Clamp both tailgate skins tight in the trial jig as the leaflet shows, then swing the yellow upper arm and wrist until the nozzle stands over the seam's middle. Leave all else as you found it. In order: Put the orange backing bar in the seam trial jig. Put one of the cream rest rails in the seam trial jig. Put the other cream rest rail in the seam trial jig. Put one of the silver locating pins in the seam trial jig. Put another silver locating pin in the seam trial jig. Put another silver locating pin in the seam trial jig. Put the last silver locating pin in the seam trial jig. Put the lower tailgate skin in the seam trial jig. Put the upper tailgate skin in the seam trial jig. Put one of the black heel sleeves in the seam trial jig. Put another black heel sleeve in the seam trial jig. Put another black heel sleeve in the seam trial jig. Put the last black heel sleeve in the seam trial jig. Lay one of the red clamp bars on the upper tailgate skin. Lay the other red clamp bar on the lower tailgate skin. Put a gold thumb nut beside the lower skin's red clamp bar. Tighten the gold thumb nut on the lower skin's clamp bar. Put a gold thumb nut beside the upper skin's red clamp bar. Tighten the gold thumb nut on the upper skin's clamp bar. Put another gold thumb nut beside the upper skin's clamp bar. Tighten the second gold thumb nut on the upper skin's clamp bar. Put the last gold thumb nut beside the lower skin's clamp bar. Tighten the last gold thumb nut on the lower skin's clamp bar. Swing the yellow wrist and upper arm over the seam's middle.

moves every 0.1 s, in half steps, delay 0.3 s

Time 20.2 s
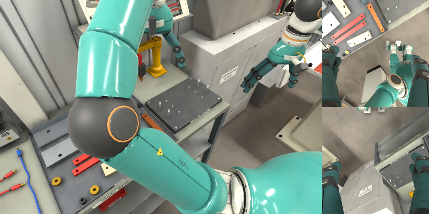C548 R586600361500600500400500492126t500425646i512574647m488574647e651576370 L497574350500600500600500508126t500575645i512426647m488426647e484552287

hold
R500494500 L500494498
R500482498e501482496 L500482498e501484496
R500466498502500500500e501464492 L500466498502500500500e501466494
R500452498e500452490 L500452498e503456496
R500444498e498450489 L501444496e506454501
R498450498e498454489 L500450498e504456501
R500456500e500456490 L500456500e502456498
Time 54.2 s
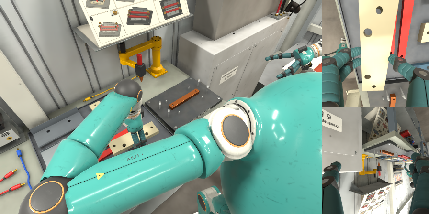C548 R633634430417556502498500400126t500425646i512574647m488574647e714633369 L480647345495600507446491584047t500532645i512468646m488468646e462577271

L519500522
L505500507
hold
hold
hold
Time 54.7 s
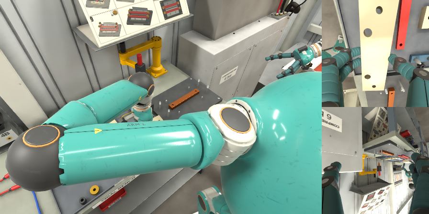C548 R633634431417556501498500400126t500425646i512574647m488574647e714633369 L485647352494600508445490583047t500532645i512468646m488468646e460566282

hold
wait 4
L499500506
L498500512
L496498524e492510521
L496498534e488512532
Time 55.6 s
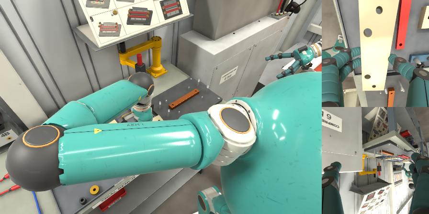C548 R633634430417556502498500400126t500425646i512574647m488574647e714633369 L485647352494600508445490583047t500532645i512468646m488468646e460566282

L496500544e488508545
L493498552e489500551
L493498550e491500549
L493496541e495494540
L496500526e498496526
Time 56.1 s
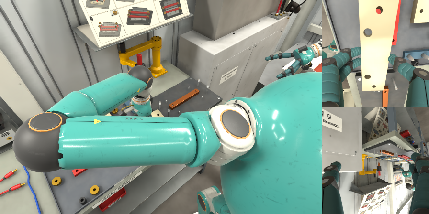C548 R633634430417556501498500400126t500425646i512574647m488574647e714633369 L484647362494600507445491583047t500532645i512468646m488468646e457568292

L497498516e500498512
hold
hold
L500498500
hold
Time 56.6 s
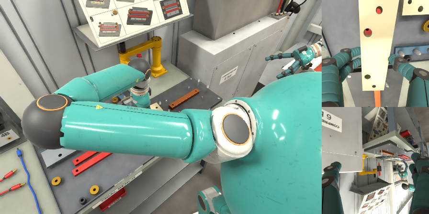C548 R633634430417556502498500400126t500425646i512574647m488574647e714633369 L483647368494600508445490583047t500532645i512468646m488468646e456567298

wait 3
Le496510497
hold
Le496512497
hold
Le496514499
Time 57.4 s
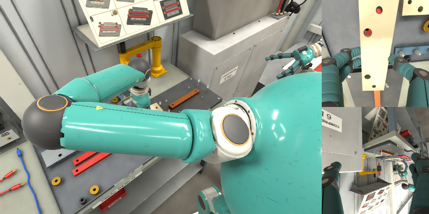C548 R633634430417556502498500400126t500425646i512574647m488574647e714633369 L483647368494600508445490583047t500532645i512468646m488468646e456568298

hold
Le494518497
Le492526497
Le492530497
Le494532497
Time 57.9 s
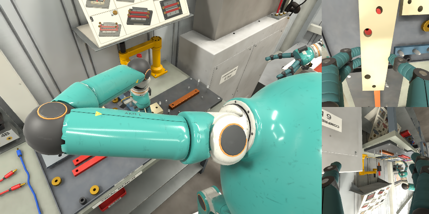C548 R633634430417556502498500400126t500425646i512574647m488574647e714633370 L482647368494600508445490583047t500532645i512468646m488468646e455572297

Le492544497
Le492558499
Le492562501
Le496572501
Le499576504
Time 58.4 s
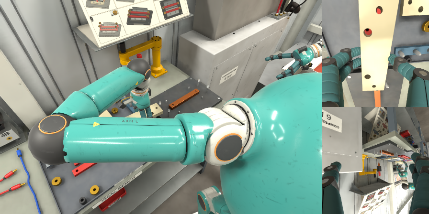C548 R633634430417556502498500400126t500425646i512574647m488574647e714633370 L483646368494600508445490583047t500532645i512468646m488468646e453583297

Le503582509
Le508576512
Le507552509
hold
hold
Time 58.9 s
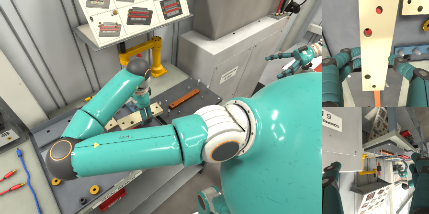C548 R633634430417556501498500400126t500425646i512574647m488574647e714633369 L483647368494600508445490583047t500532645i512468646m488468646e454605298

hold
hold
L507500505e497490506
L519500509500498500500e493476515
L533498518502496500500e491464531
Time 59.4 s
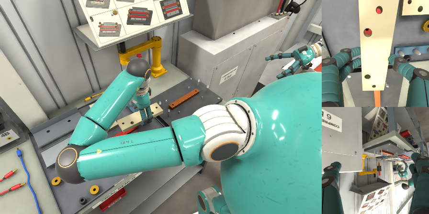C548 R633634430417556502498500400126t500425646i512574647m488574647e714633369 L483647368494600508445490583047t500532645i512468646m488468646e454606299

L548498527504496503500
L559498533504496503500
L567500536504494501500e502510584
L568502538506494501500e509516591
L566498540506496503500e514516596
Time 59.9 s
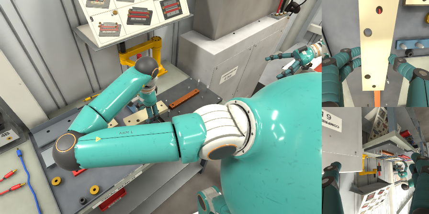C548 R633634430417556502498500400126t500425646i512574647m488574647e714633370 L491647373492599509443488582047t500532645i512468646m488468646e452602310

L566498538504496503500e520510597
L564498540506494503500e524500596
L566504540506494503500e529498592
L567506536504496501500e535496589
L562504531504498501500e533490577
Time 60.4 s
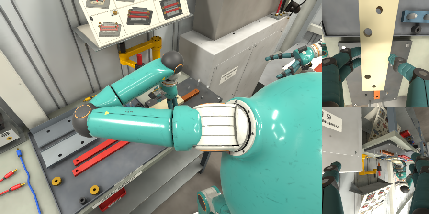C548 R633634430417556502498500400126t500425646i512574647m488574647e714633369 L511647385489598513439482577047t500532645i512468646m488468646e456605337

L553506523e531490564
L545502522e530486552
L543504522e529484546
L543504522e529480546
L543506520e529482544
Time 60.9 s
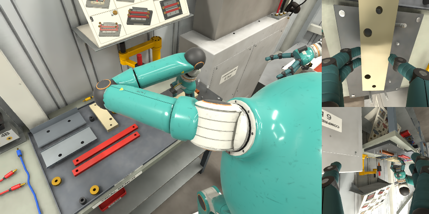C548 R633634430417556502498500400126t500425646i512574647m488574647e714633370 L525649393487598515438480576047t500532645i512468646m488468646e465603357

L538506517e528494537
L532508514
L523514508
L513516504
L508522501
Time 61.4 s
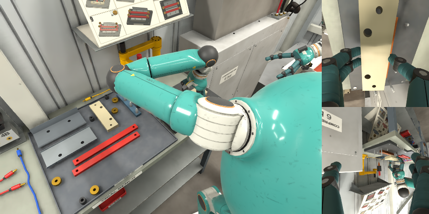C548 R633634430417556502498500400126t500425646i512574647m488574647e714633369 L536651398487598515438480576047t500532645i512468646m488468646e473601368

L502522500
L500520500
L500516500
L500512500
L500508500
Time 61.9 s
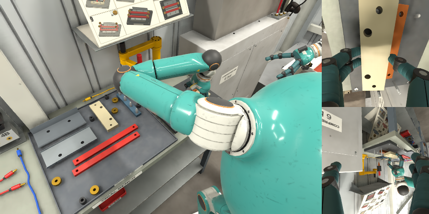C548 R633634430417556502498500400126t500425646i512574647m488574647e714633369 L539657399487598515438480576047t500532645i512468646m488468646e474604369

hold
hold
hold
L498498500
L496500499
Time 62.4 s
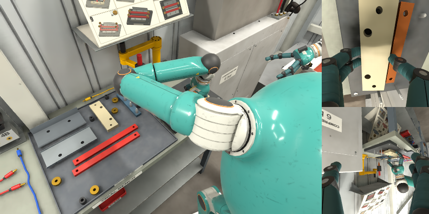C548 R633634430417556502498500400126t500425646i512574647m488574647e714633369 L539659399488598515438480576047t500532645i512468646m488468646e474606369

hold
L498502498
L498504500
L500506500
L500506500
L500504500
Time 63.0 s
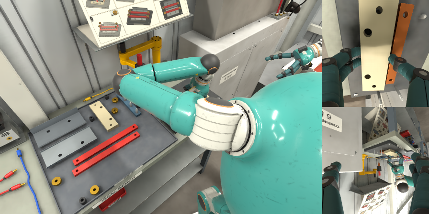C548 R633634430417556502498500400126t500425646i512574647m488574647e714633369 L538660399488598515438480576047t500532645i512468646m488468646e474606368

hold
hold
L500502500
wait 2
L500504500t500488498i500510498m500511498
L500504500498500500500t500496499i500503499m500504499
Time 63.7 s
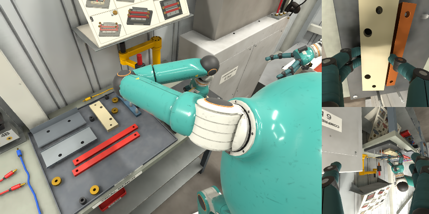C548 R633634430417556502498500400126t500425646i512574647m488574647e714633369 L538661399487598516438480576047t500532645i512468646m488468646e474607368

Lt500501500i500499500m500499500
Lt500502500i500498500m500498500
L500502500t500503500i500497500m500497500
Lt500504500i500496500m500496500
Lt500504500i500497500m500497500
hold
Lt500503500
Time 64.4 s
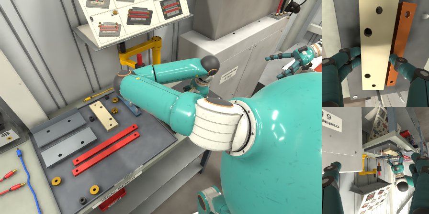C548 R633634430417556502498500400126t500425646i512574647m488574647e714633369 L538661399487598515438480576052t500535645i512466646m488465647e474607368

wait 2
Lt500499500
hold
Lt500500501i500498500m500498500
L500498500t500501500
L500496500
L500494498t500501500
L500490498
L500486498
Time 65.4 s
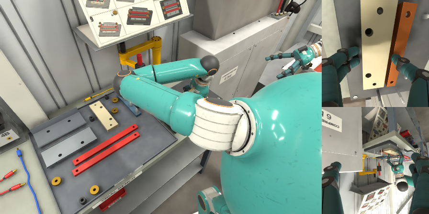C548 R633634430417556502498500400126t500425646i512574647m488574647e714633369 L538661399488598515438481576060t500539645i512462646m488462646e474607368

L500486498
L498484498
L494480497
L486480498
L478480496
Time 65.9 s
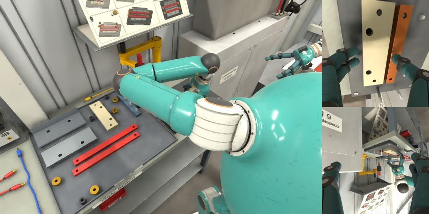C548 R633634430417556502498500400126t500425646i512574647m488574647e714633369 L538657399488598515438481576061t500540645i512462646m488462646e474605368

L470478495
L467474494
L465476492
L463478490500504500500
L462486487496514501500e469472458
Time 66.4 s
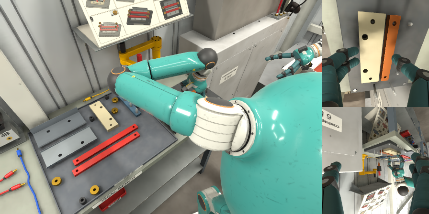C548 R633634430417556502498500400126t500425646i512574647m488574647e714633369 L533651398488598515438480576061t500540645i512462646m488462646e469600363

L458490483494526501500e468470452
L455496480492532501500
L453500478492534501500
L455498480492532501500
L457500478492532499500
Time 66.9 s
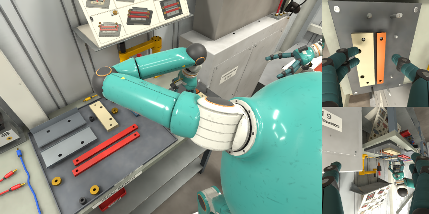C548 R633635430417556501498500400126t500425646i512574647m488574647e714633369 L521647393490599513452484586061t500540645i512462646m488462646e460593351

L455500478492534499500
L451500477492534501500
L451500477492532501500
L451500477492532501500
L451498477492534501500
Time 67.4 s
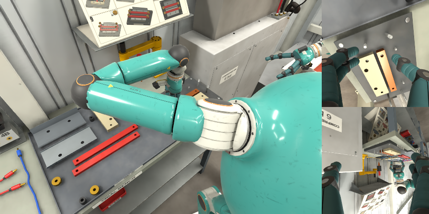C548 R633634430417556502498500400126t500425646i512574647m488574647e714633369 L510647387493599509478490597061t500540645i512462646m488462646e454586335

L453498478492534501500
L455500478492532501500
L455500476492532501500
L457500476492532501500
L457502476492534501500
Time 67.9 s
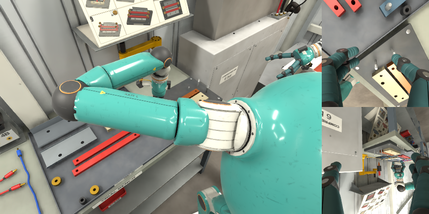C548 R633634430417556502498500400126t500425646i512574647m488574647e714633369 L495647380495600502512498599061t500540645i512462646m488462646e452579321

L457504480492534501500
L452504482492534501500
L448508485494530499500
L447512489496524499500
L446516493498522502500
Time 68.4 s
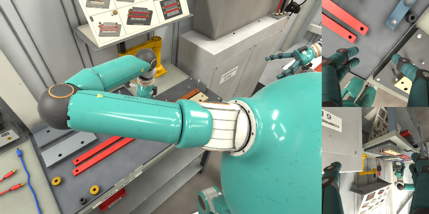C548 R633634430417556502498500400126t500425646i512574647m488574647e714633369 L485647374495600497539505592061t500540645i512462646m488462646e453573311

L444518494498522502500
L442518494498522502500
L443520492498522502500
L441520492498522502500
L442520494496522499500
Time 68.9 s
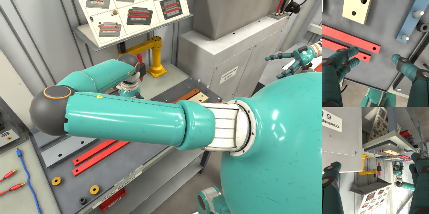C548 R633634430417556502498500400126t500425646i512574647m488574647e714633369 L470651371494600495560508580061t500540645i512462646m488462646e454569306

L443516500498522500500
L448512505498522502500
L455510513498514502500
L462512520
L469508525
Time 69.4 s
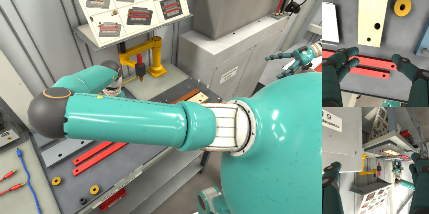C548 R633634430417556502498500400126t500425646i512574647m488574647e714633369 L454656370493600494575510566061t500540645i512462646m488462646e454570305

L474506530
L479506529
L483506526e497512518
L489504518
L492502511
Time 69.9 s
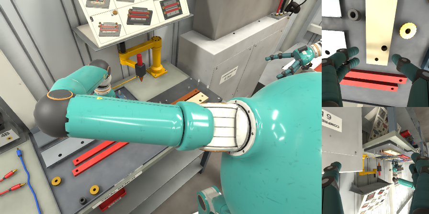C548 R633634430417556502498500400126t500425646i512574647m488574647e714633369 L444659376492599493578511562061t500540645i512462646m488462646e453576311

L495502503
L498498502
hold
hold
L500508502
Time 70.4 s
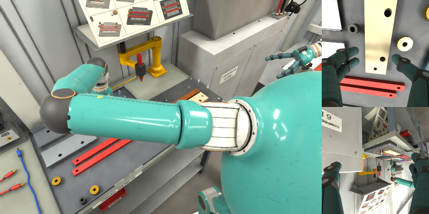C548 R633634430417556502498500400126t500425646i512574647m488574647e714632369 L442659380492599493577511562061t500540645i512462646m488462646e452578313

L498514502
L498516502
L498516502
L498512500
L500510500
L500508500
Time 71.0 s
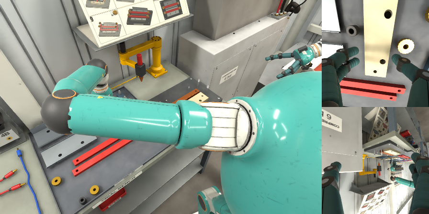C548 R633634430417556502498500400126t500425646i512574647m488574647e714632369 L441662380492599493577511562061t500540645i512462646m488462646e452579314

L500510500
L500510500
L500508500
L500504500
hold
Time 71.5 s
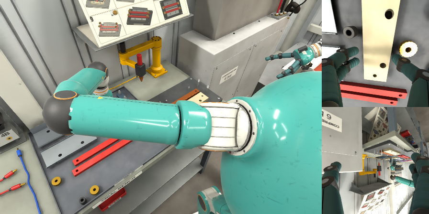C548 R633634430417556502498500400126t500425646i512574647m488574647e714632369 L441665380492599493577511562061t500540645i512462646m488462646e452581315

hold
Lt500496500i500504500m500504500
Lt500495500i500505500m500505500
Lt500495500
Lt500495500i500505500m500505500
Lt500501500i500505500m500505500
Lt500501500i500505500m500505500
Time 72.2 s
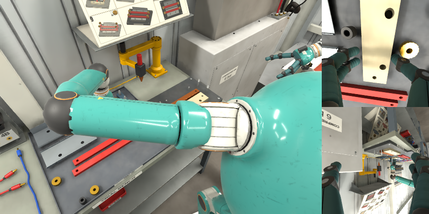C548 R633634430417556502498500400126t500425646i512574647m488574647e714632369 L441666380492599493577511562054t500536645i512465646m488465647e452581315

Lt500495500i500502500m500503500
Lt500483496i500508498m500508498
Lt500473492i500515496m500515496
Lt500472491i500519495m500519495
Lt500473491i500521494m500521494
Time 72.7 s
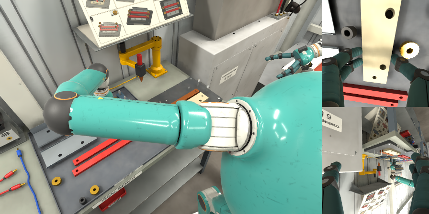C548 R633634430417556502498500400126t500425646i512574647m488574647e714632369 L441666380492599493577511562047t500533645i512469646m488469647e452581315

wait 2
L502498500i500521495
L502494500
L500488502
L500486502
L500484500
L502484498
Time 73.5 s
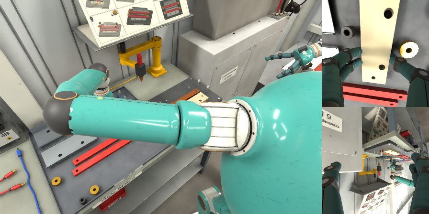C548 R633634430417556502498500400126t500425646i512574647m488574647e714632369 L441665380492599493577511562046t500532645i512469646m488469646e452580315

L505484497
L509482493
L512482490
L519484485
L524486480
